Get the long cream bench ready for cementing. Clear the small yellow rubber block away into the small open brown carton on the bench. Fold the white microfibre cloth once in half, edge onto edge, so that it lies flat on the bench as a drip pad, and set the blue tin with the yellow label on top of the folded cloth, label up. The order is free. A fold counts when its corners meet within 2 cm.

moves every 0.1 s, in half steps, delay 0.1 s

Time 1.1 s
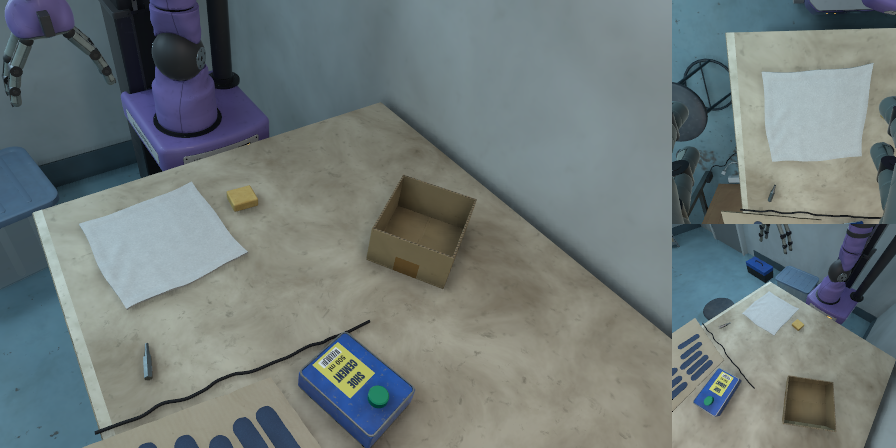C545 R393627452500600500584500555126t518426647i518574647m482574647r482426647e420562530

hold
R511500502t500506500i500494500m500494500r500506500
R528502505t500512500i500489500m500489500r500511500
R549508507500502500500t500511500i500489500m500489500r500511500
R568514511500504500500t500509499i500490499m500490499r500511499
R580518513t500506500i500489500m500489500r500511500
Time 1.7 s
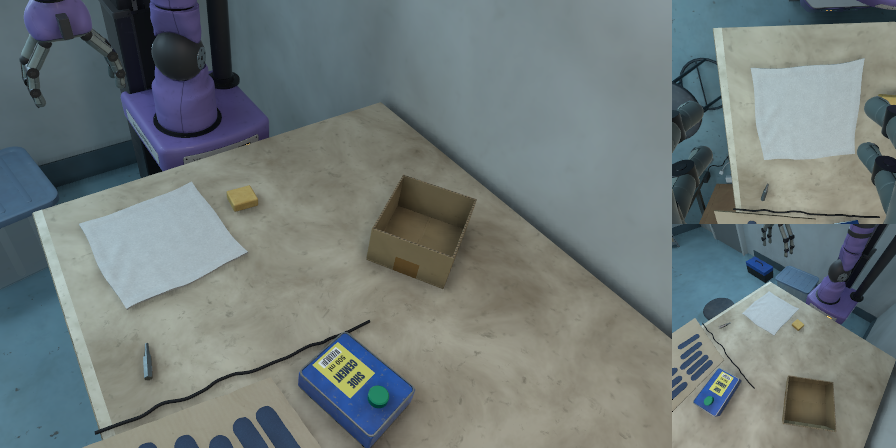C545 R403629454499600500584501554106t518439647i518561647m482561647r482439647e422562535

R582520514500502500500t500505500i500489500m500489500r500511500
R581528512500504500500t500506500i500495500m500495500r500505500
R580536513t500507500i500496500m500496500r500504500
R578540514499504498500t500508500i500496500m500496500r500504500
R575540516t500501501i500491500m500491500r500509500
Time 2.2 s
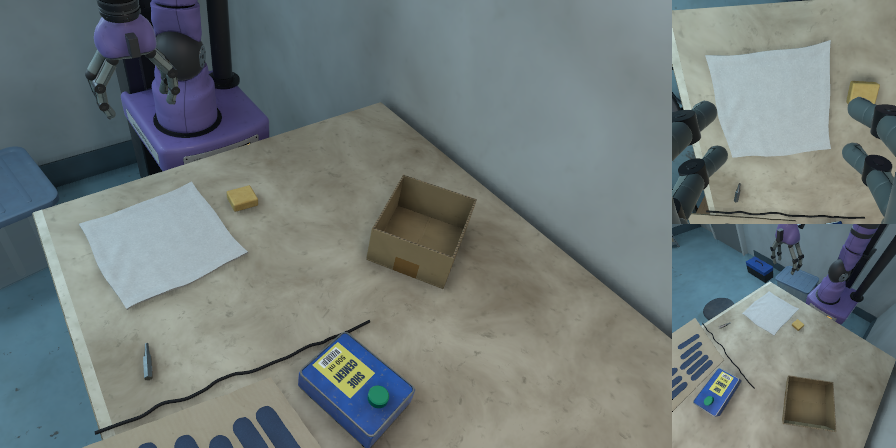C545 R426638458499600500586501551086t518449647i518551647m482551647r482449647e423562539

R570540517501502497500t500513500i500472497m500472497r500528497
R570544513502504499500t500501500i500499500m500499500r500501500
R567548512500504500500t500509499i500493500m500493500r500507500
R561550511499504498500t500496500i500514501m500514501r500486501
R558554513t500497500r500491500
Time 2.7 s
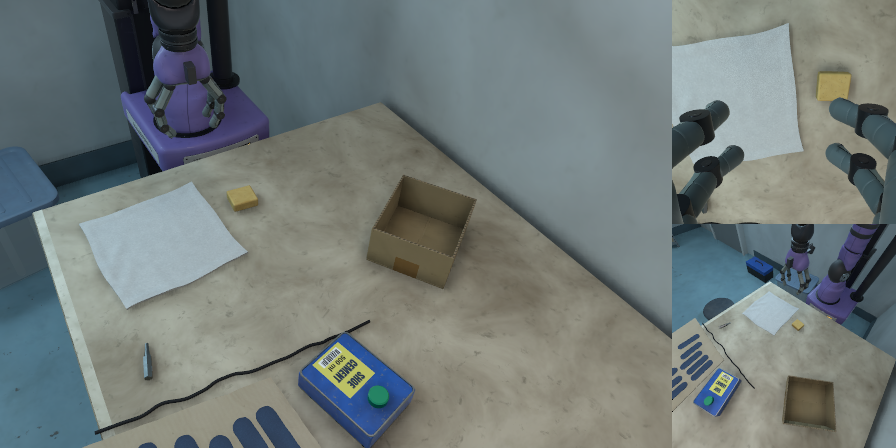C545 R443649461499600500588501548066t518456647i518539647m482539647r482461647e424562538

R558558513500504500500
R555560513500504500500
R548562513
R542566512499502498500
R538570510
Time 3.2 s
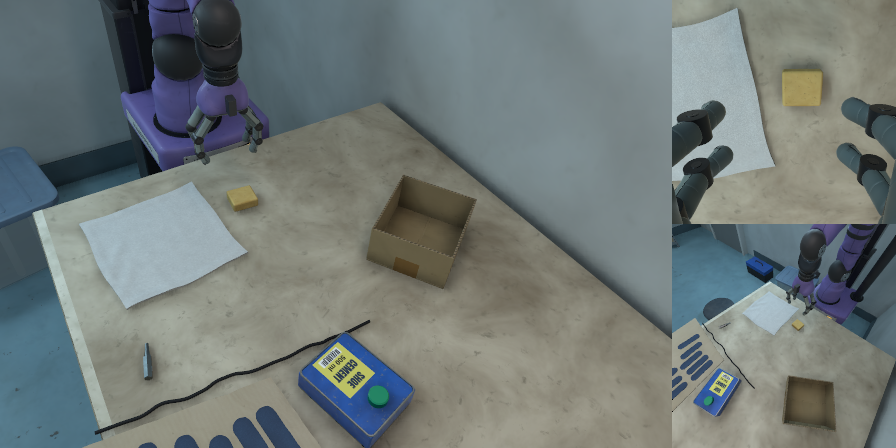C545 R459668465499600500589501545079t518452647i518548647m482548647r482452647e426562527

R532564507
R522550504502502499500
R511530502
R503512501
hold
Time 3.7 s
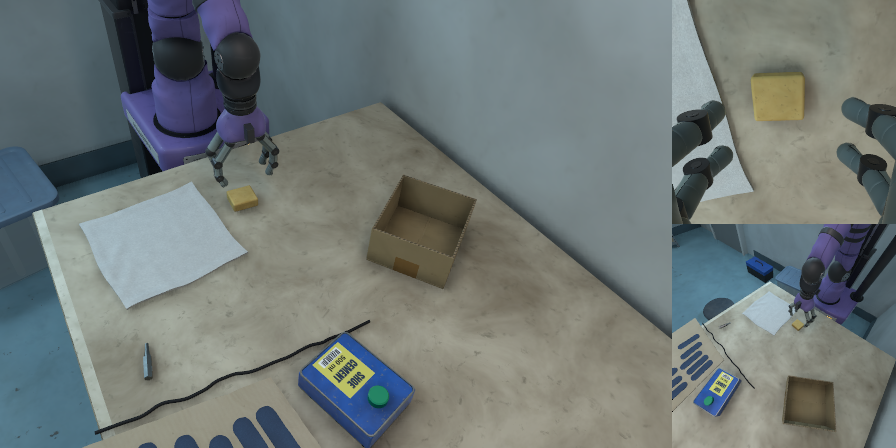C545 R465680466499600500590500544079t518452647i518548647m482548647r482452647e428564518

hold
R500498500
hold
hold
R500498500
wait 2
R500502500
R500512500
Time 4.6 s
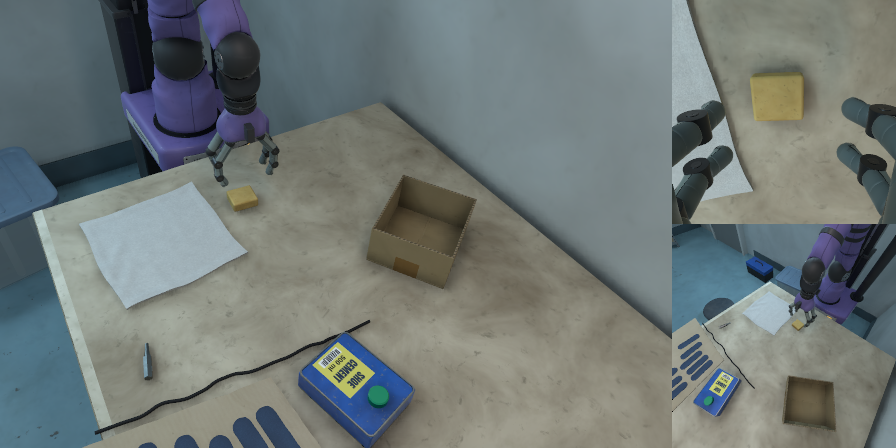C545 R465680466500600500590500544079t518452647i518548647m482548647r482452647e428564518

R500524500
R498538501
R497550502
R497556502
R497554502499498498500
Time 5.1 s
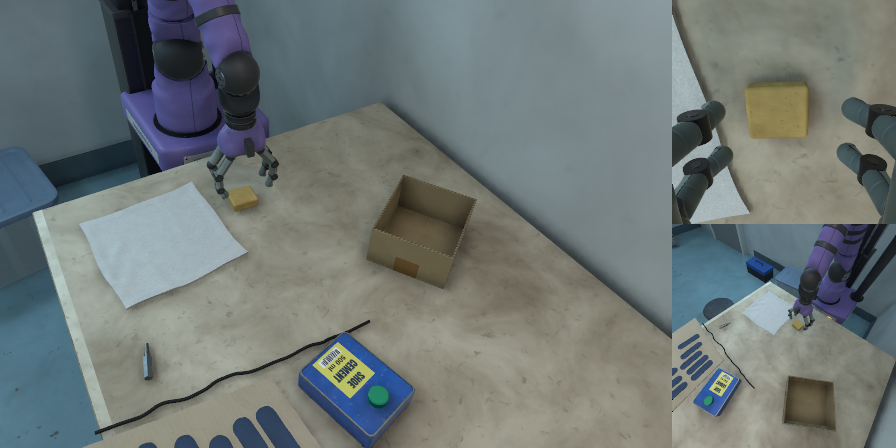C545 R464691466500600500590500544079t518452647i518548647m482548647r482452647e430566509

R498542504e503512462
R498528504
R498514501
R500504500
hold
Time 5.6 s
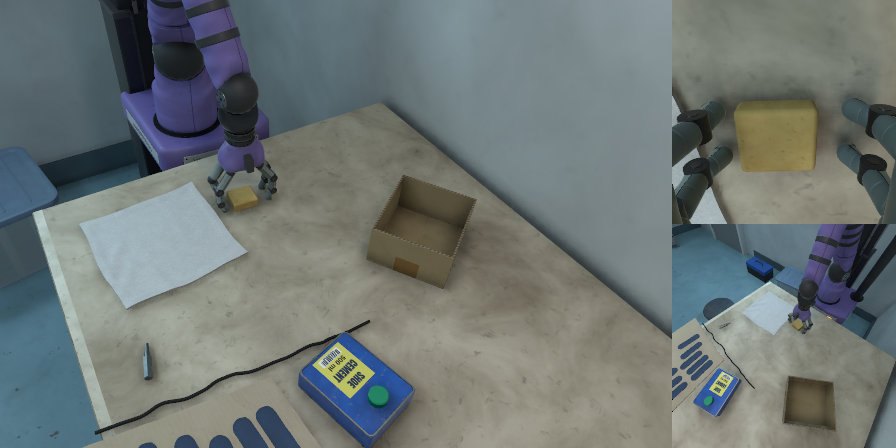C545 R464698467500600500589500545079t518452647i518548647m482548647r482452647e431568502

hold
Rt500503500i500498500m500498500r500503500
Rt500505500i500496500m500496500r500505500
hold
Rt500503500i500496500m500496500r500505500
Rt500504500i500495500m500495500r500505500
Rr500505500
Rt500504500i500495500m500495500r500505500
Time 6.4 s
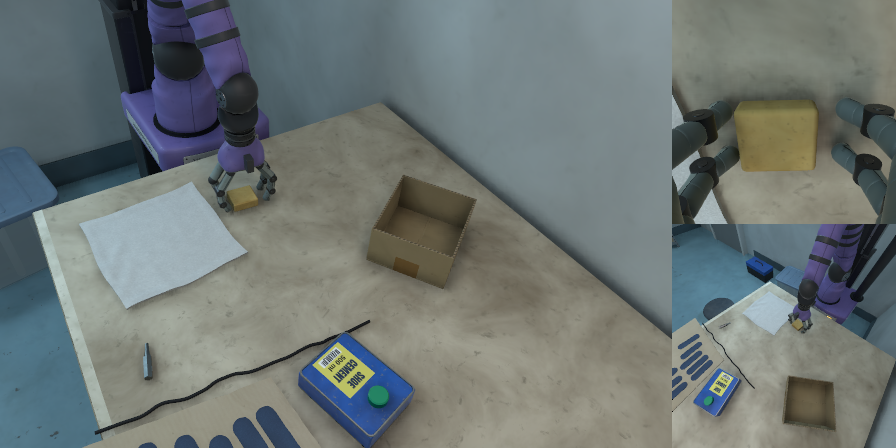C545 R464698467500600500589500545069t518458647i518543647m482543647r482459647e431568503

Rt500505500i500495500m500495500r500505500
Rt500505500i500495500m500495500r500505500
Rt500505500i500495500m500495500r500505500
Rt500505500i500495500m500495500r500505500
Rt500506500i500495500m500495500r500505500
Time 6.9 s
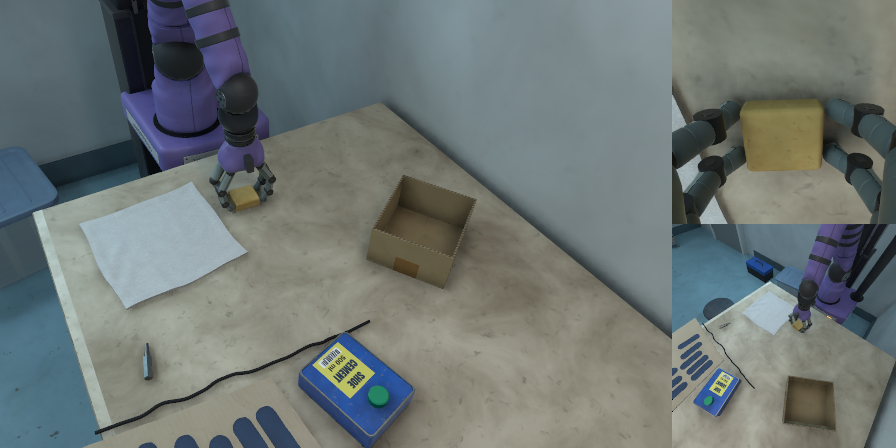C545 R464698467500600500589500545054t518465647i518535647m482535647r482465647e431568502

Rt500502499i500499499m500498499r500502499
Rt500506498i500491498m500491498r500509498
Rt500512497i500483496m500483496r500517496
R500496500t500515496i500478494m500478494r500521494
R502480499m500478495r500521495
R505460497i500479495m500479495
R509440496
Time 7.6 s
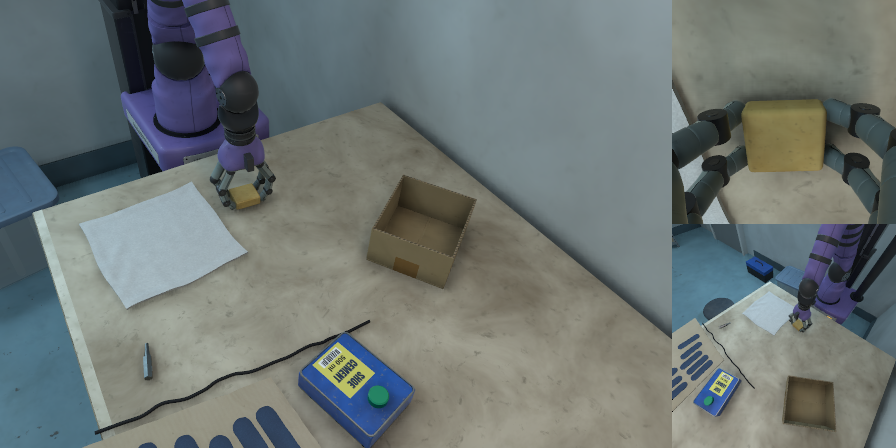C545 R464697467500600500589500545049t518468646i518533646m482533646r482468646e431567504

R519426496498496501500
R537428494498488501500
R554440487499480498500
R566454483499478498500
R572464482499482498500
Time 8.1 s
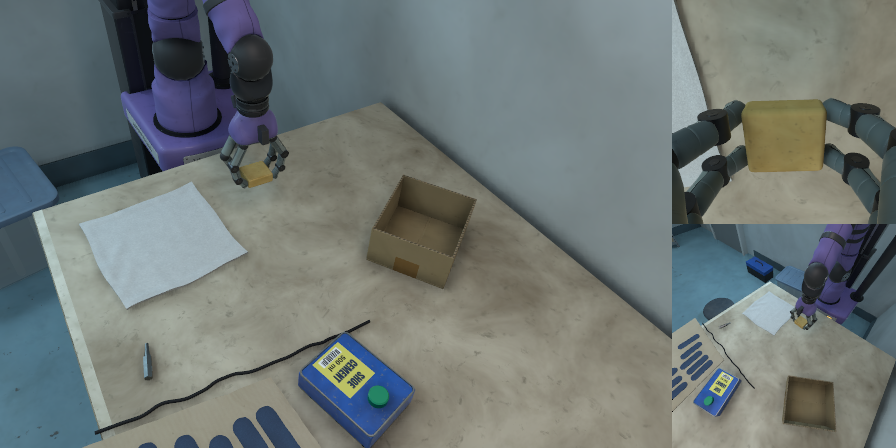C545 R472679465500600499585500553049t518468646i518533646m482533646r482468646e429564515

R577470481498484497500
R577474481498482497500
R582480482497482499500
R586486480497484499500
R586490480498484497500
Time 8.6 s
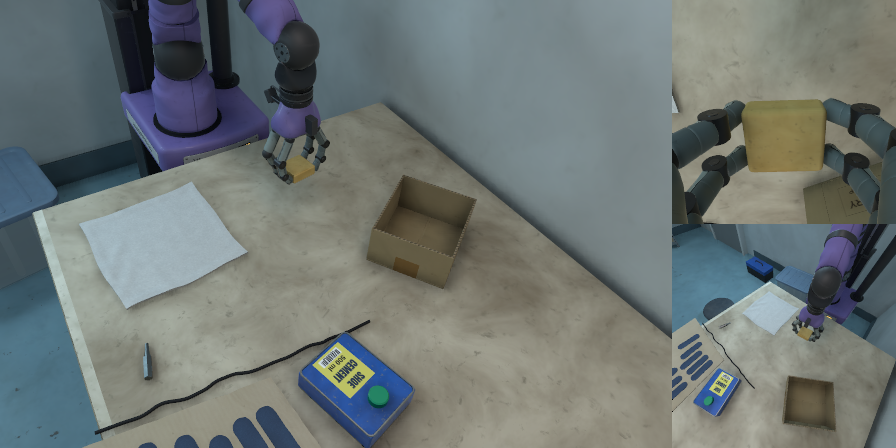C545 R496670459502600497573501568049t518468646i518533646m482533646r482468646e437569503

R583494479497482495500
R586498477497482495500
R588502476497484495500
R583502476495484493500
R580498479495484493500
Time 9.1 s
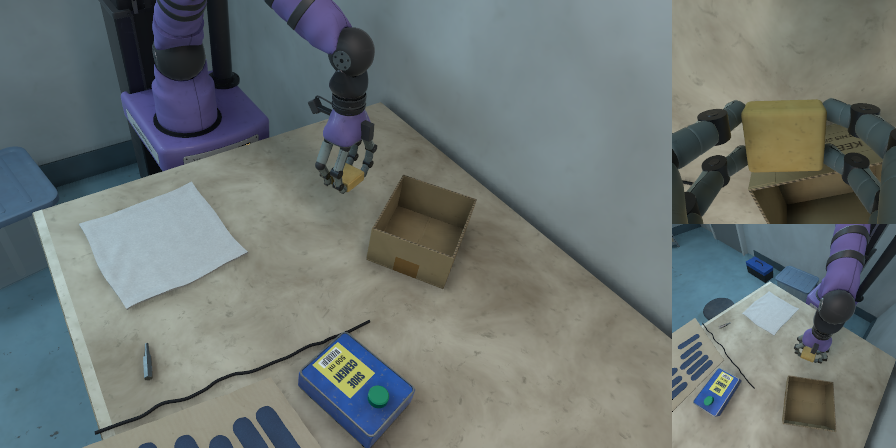C545 R520670452506600495561500579049t518468646i518533646m482533646r482468646e449577490

R581496480497484495500
R584498478497484495500
R582498477497484495500
R576498479497484495500
R562500484497488495500
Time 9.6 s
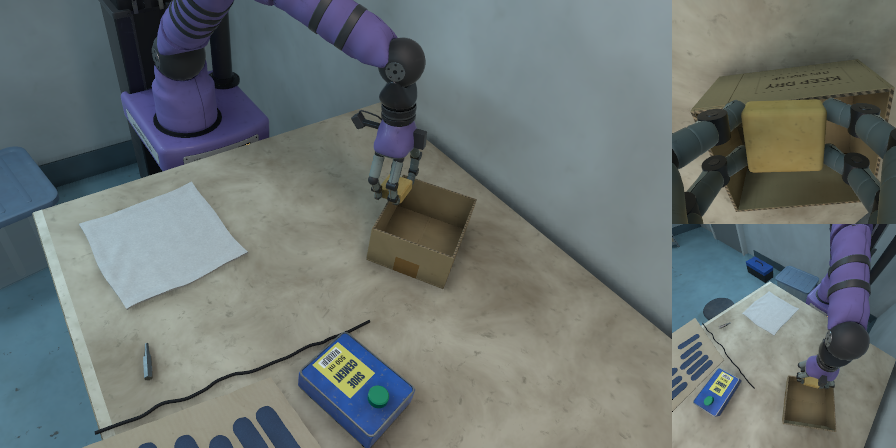C545 R543669446511599493548500588049t518468646i518533646m482533646r482468646e463590482

R544500486497492495500
R523498491
hold
hold
hold
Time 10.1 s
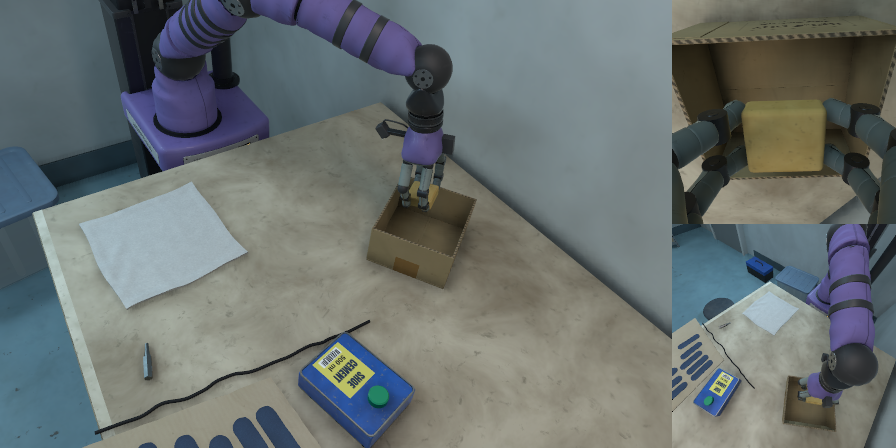C545 R551669443514599493544501590049t518468646i518533646m482533646r482468646e467593481

R502512499501500502500
R506526498502500503500
R512542496503500505500
R512548496503500508500
R509554496503500508500
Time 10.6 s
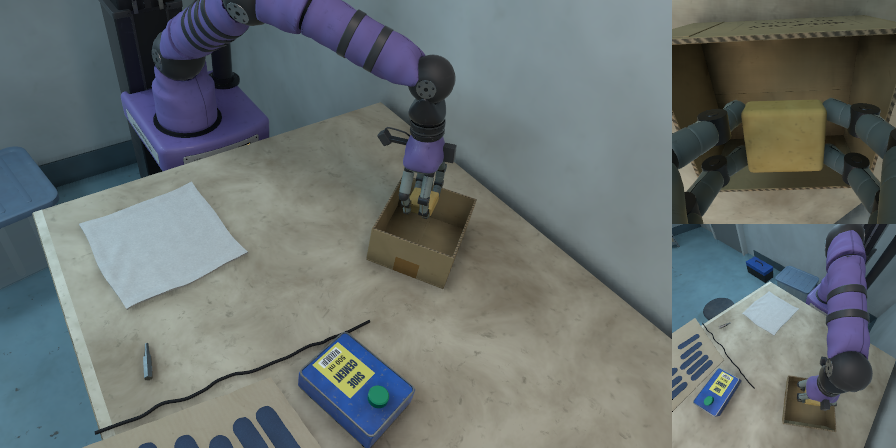C545 R553676443511599495544500590049t518468646i518533646m482533646r482468646e472600479

R507554495503500508500
R504552495503500508500
R503552498503500508500
R502544499505500507500
R502532499
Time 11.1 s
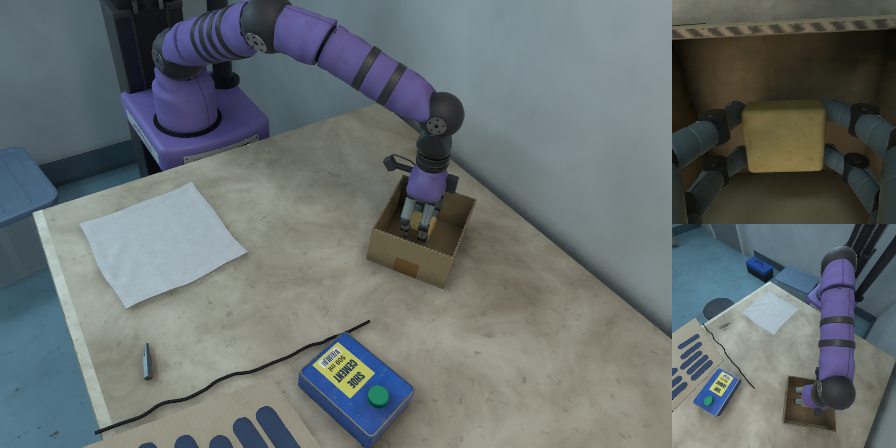C545 R554691442503600498544501590049t518468646i518533646m482533646r482468646e479610476

R499514498501500502500
R500502500
hold
hold
hold
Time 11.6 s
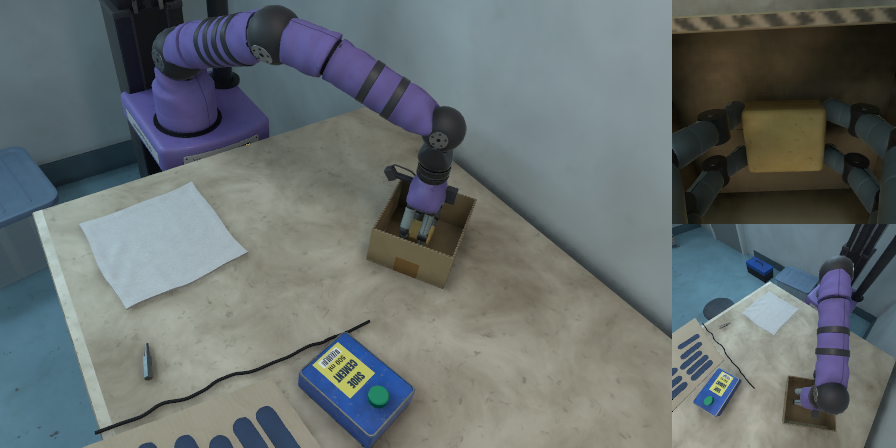C545 R554694442502600499544500590049t518468646i518533646m482533646r482468646e480612475

R500502500
R500504500
R500506500
R500504500
R501504502
R501504502
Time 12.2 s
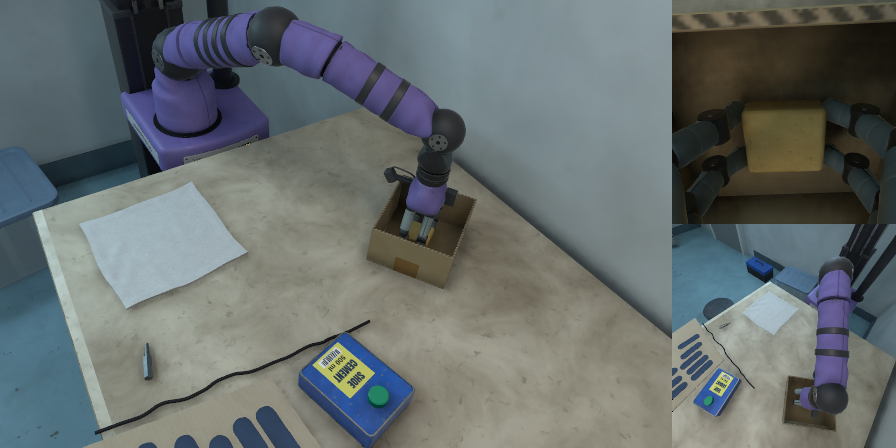C545 R554696442502600499544500590049t518468646i518533646m482533646r482468646e480612475

R498506501
R498506501
R500504500
R501504502
R500504500
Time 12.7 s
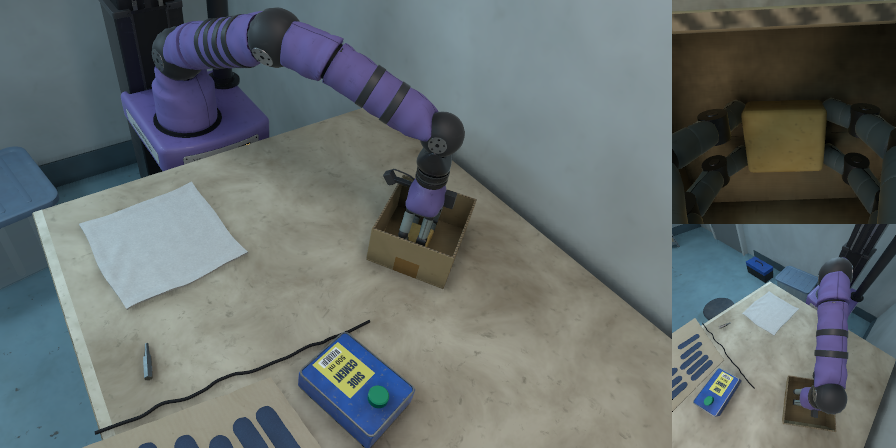C545 R555697442502600499544500590049t518468646i518533646m482533646r482468646e480613475

hold
R500506500
R500508500
R500498500
hold
hold
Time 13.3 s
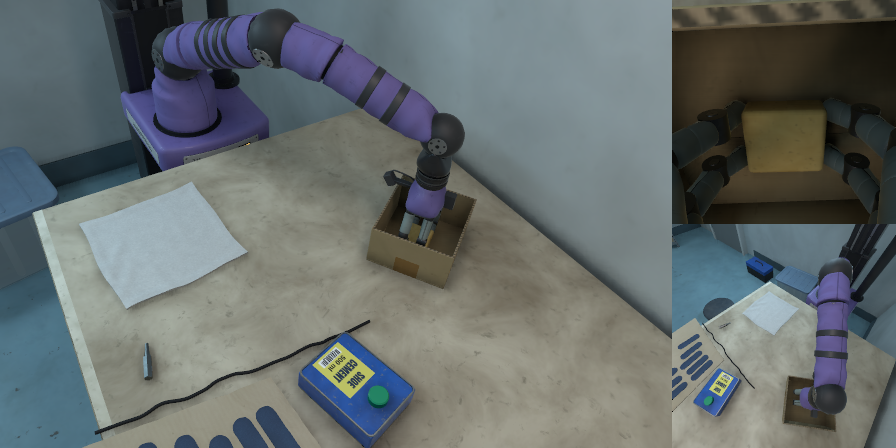C545 R555698442502600499544500590049t518468646i518533646m482533646r482468646e480613475

hold
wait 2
R498500501t500508499i500487498m500487498r500513498
Rt500501500i500498500m500498500r500502500
Rt500499500i500501500m500501500r500499500
Rt500499500i500501500m500501500r500499500
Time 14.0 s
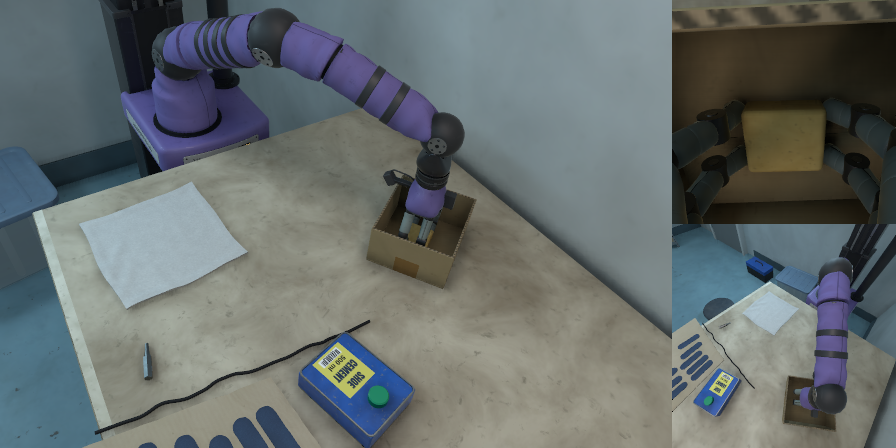C545 R555698442502600499544500590053t518466646i518535646m482535647r482466647e480613475

Rt500498500i500502500m500502500r500498500
Rt500498500i500502500m500502500r500498500
Rt500492500i500508500m500507500r500492500
Rt500493500i500506500m500506500r500493500
Rt500495500
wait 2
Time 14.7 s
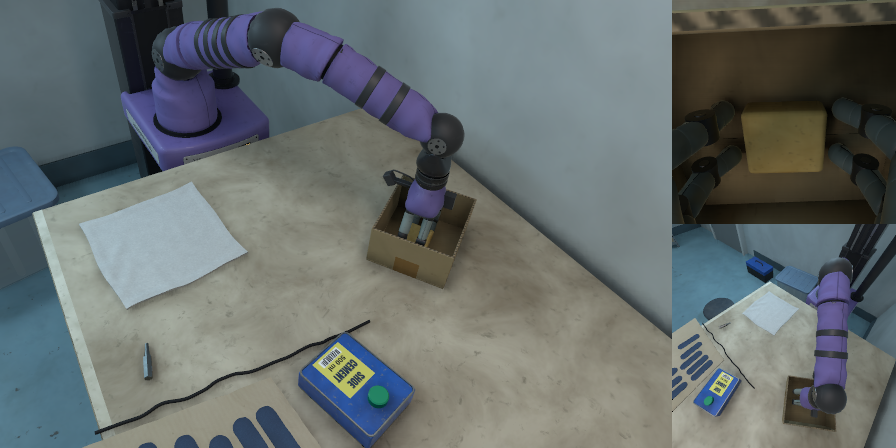C545 R554698442502600499544500590067t518458646i518542646m482542646r482458647e480613475

hold
R500480500499500498500
R498460501498500497500
R494438502497500495500
R491426504497500492500
R483420507496502491500
